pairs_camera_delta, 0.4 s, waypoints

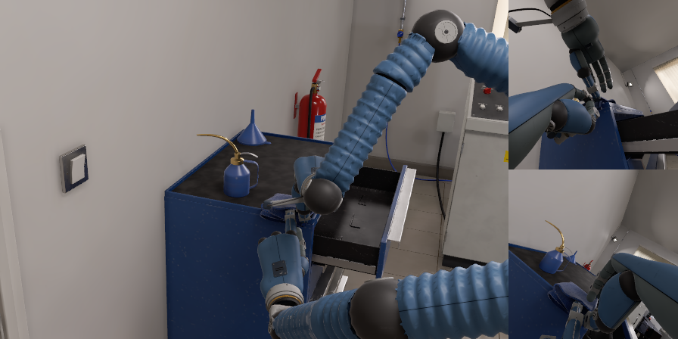R 135 86 1509, 1 54 84, 8 -84 54, 37, tips 25 30 200, 37 80 193, 7 107 200, -22 108 194. L 102 223 1518, 13 6 99, 24 97 -9, 0, tips 56 -124 151, 50 -176 193, 10 -64 104, -18 -60 95. Camera 840, 4 -93 -37

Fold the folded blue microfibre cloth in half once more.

R: position x=-2 y=-2 z=-6 rotation rx=-0.7 ry=+0.4 rz=+0.4 grip=+10 thumb thumb_x=-2 thumb_y=-11 thumb_z=-1 index index_x=+0 index_y=+2 index_z=+2 middle middle_x=+0 middle_y=+0 middle_z=+0 ring ring_x=+0 ring_y=+0 ring_z=+0 | L: position x=-2 y=-3 z=-6 rotation rx=-0.7 ry=-0.1 rz=+0.2 thumb thumb_x=+0 thumb_y=+0 thumb_z=+0 index index_x=+1 index_y=+1 index_z=+1 middle middle_x=+0 middle_y=+0 middle_z=+0 ring ring_x=+0 ring_y=+0 ring_z=+0
